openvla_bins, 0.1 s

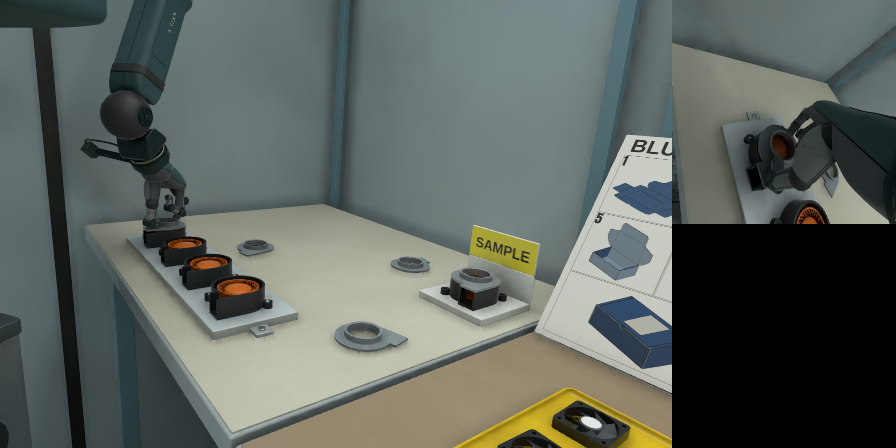R -324 4 914, -7 97 23, 32 -20 93, 25, tips 17 20 106, 16 77 108, 6 45 63. Base. Camera 286, 5 -97 -24

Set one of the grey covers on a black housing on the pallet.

128 128 128 128 128 128 76 128 127 129 128 130 129 128 128 128 128 128 128
